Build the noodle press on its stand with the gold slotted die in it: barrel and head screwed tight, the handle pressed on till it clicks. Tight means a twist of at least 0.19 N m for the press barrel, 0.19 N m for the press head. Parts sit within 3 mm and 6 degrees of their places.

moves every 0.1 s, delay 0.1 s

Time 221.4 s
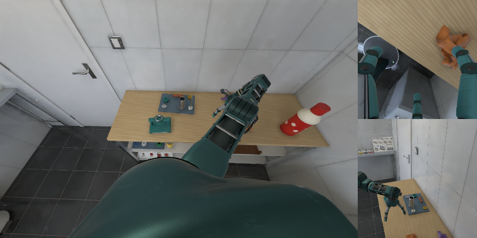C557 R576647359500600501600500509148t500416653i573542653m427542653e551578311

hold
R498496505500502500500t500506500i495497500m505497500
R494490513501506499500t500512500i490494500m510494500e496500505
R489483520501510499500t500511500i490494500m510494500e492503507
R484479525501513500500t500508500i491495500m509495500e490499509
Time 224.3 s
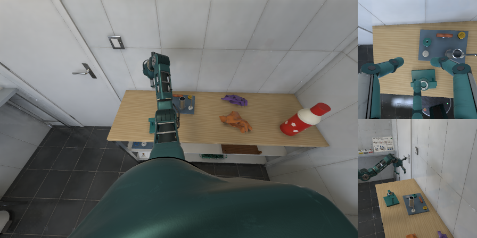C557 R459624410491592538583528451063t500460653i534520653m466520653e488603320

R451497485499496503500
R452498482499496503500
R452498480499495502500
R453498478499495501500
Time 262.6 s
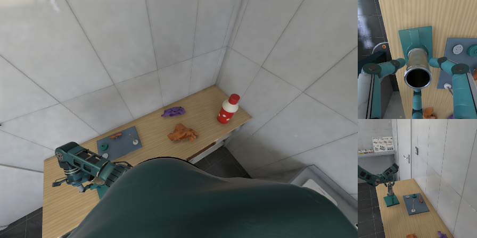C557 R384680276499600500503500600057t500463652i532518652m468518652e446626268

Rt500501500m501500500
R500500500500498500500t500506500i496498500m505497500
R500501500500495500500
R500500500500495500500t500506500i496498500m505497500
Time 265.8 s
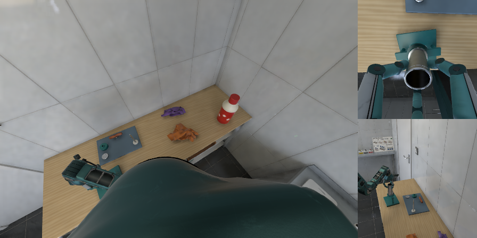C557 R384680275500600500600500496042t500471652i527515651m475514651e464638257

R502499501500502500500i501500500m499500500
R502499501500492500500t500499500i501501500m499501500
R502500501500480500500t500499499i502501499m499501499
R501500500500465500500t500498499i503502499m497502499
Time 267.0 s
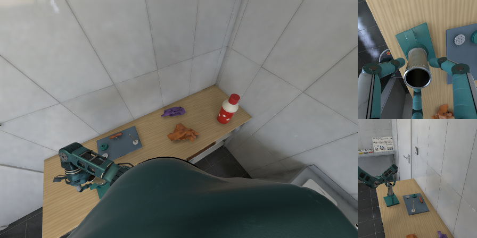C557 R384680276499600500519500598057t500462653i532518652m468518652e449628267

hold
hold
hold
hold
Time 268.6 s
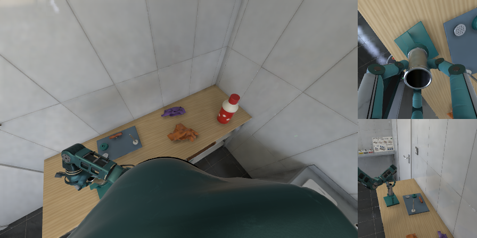C557 R384680276500600500554500584042t500471651i527515652m475514651e453631266

R501500501501554500500
R501500501501553500500
R502500501501544500500
R502500501500532500500
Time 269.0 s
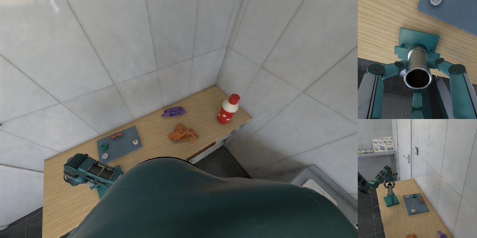C557 R384680276500600500598500521042t500471651i527515652m475514651e462637260

R502500501500518500500
R502499501501506500500
hold
hold
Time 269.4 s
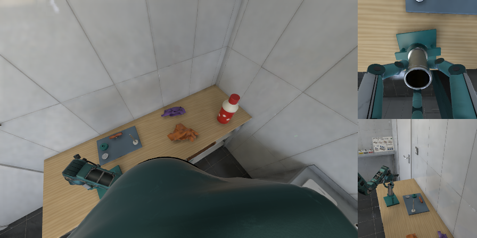C557 R384680276500600500600500498042t500471652i527515652m475514651e464638257

R502499501501503500500t500511496i485491494m514492494
R502499501500505500500t500499500i499500500m501500500
R502500501500505499500i501500500m499500500
R502500501501502499500t500499500i501501500m499501500
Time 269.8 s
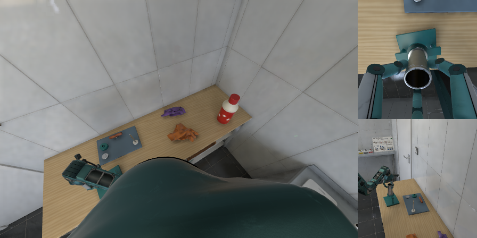C557 R384680276499600500600500493045t500469652i528516652m474515652e464638257

R501500501501492500500t500499500i501501500m499501500
R501500500500479500500t500499500i502501500m498501500
R501500500500464499500t500496500i503502500m496503500
R501500501500453499500t500495500i503502500
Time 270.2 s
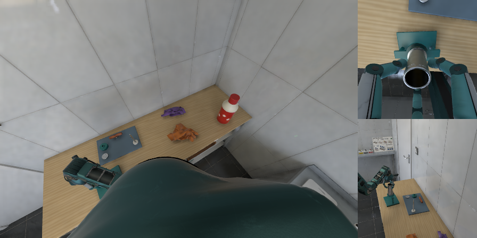C557 R384680276500600501599500514050t500466652i529517652m472516652e463638258

R500500501499448500500t500496500m497502500
R499500500499446500500t500499500
R499500500500446500500
R499499501500448500500
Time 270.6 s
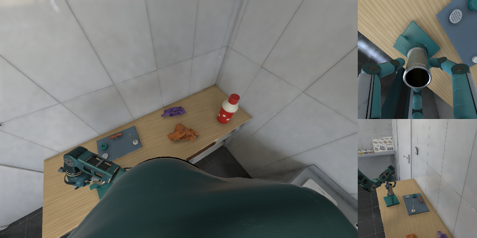C557 R384680276500600501560499580057t500462652i532518652m468518652e456634263

R499499500499456500500
R500499500499467500500
R500499500500482500500
Rm499500500
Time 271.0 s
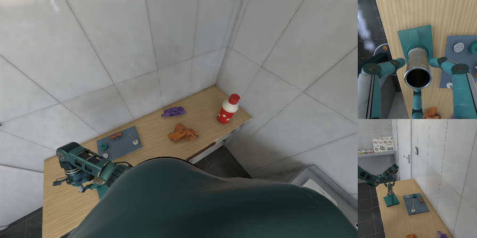C557 R384680276499600500505500600057t500463652i532518652m468518652e447626268

hold
hold
R500500500500497500500t500502500i498499500m502499500
R500500500500494500500t500504500i496498500m504498500
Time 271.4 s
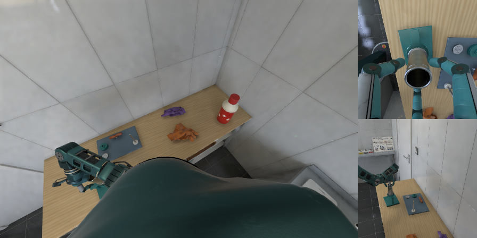C557 R384680276499600500502500600057t500463652i532518652m468519652e446626268

R500500500500495500500t500504500
Rt500504500i496498500m504498500
R500500500500501500500t500504500i496498500m504498500
R501500500500504500500t500504500i501500500m504498500
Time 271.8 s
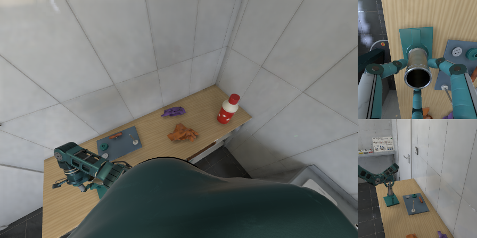C557 R384680276499600500497500600048t500468652i529516653m472516652e445625268

R501500500500510500500t500504499i494496498m505497499
R500500500500518500500t500512495i482489492m516491493
R500501500500533500500t500520491i471483485m525486486
R500500501500547500500t500522490i470483484m527485485
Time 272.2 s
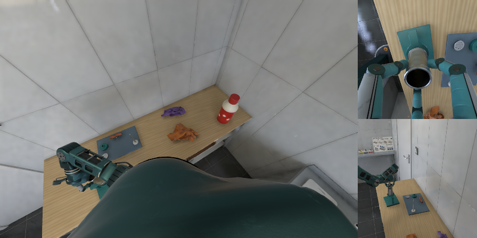C557 R384680276500600501518499598043t500471652i527516652m475515652e447627268

R501500501500553500500
R501500501500554500500
R501500501500554500500
R501500501501553500500
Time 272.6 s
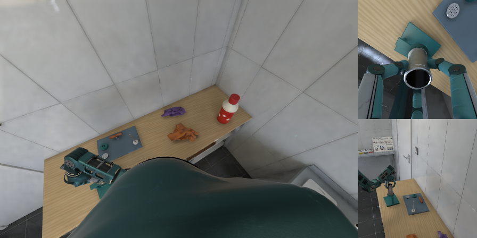C557 R384681276501600500583499555042t500471651i527515652m475514651e458634263

R502500501501544501500
R502500501501532501500
R502499501500518500500
hold
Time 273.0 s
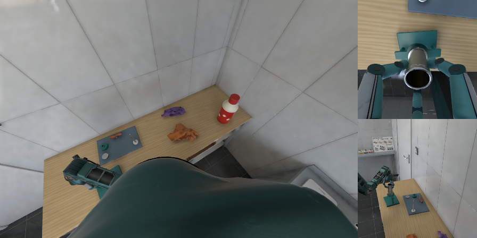C557 R384681276500600500600500500042t500471651i527515652m475514651e464638258

hold
hold
R502499501501502499500t500511496i485491494m514492494
R502499501501505499500t500501500i499500500m501500500
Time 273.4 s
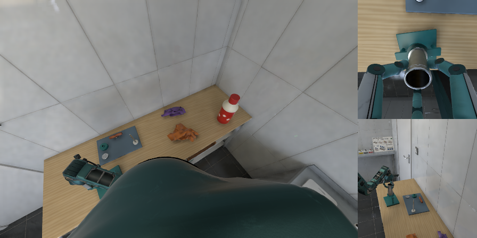C557 R384681275500600500600500497042t500471651i527515652m475514651e464638257

R502500501500505500500t500499500i501500500m499500500
R502500501500502500500t500499500i501501500m499501500
R502500501501492499500t500499500i501501500m499501500
R501500501501480499500t500498500i502501500m498501500
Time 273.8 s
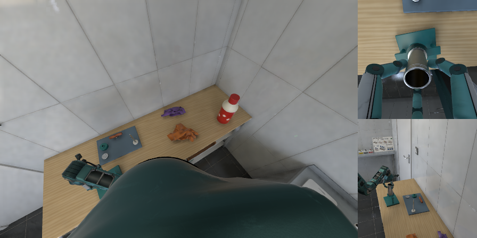C557 R384680276500600500600500494047t500468652i528516652m473515652e463638257

R501500500500465499500t500497499i503502500m497502500
R501500500499452500500i502501500
R500500500499447500500
R499500501500446500500m499501500
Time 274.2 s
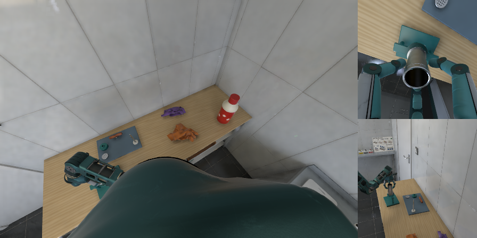C557 R385681276500600501587499549053t500465651i531518652m470517652e461637260

R499500501500445500500t500499501i501501500m498501500
R499499500499448500500
R499499500499457500500t500499501
R500499500499467500500
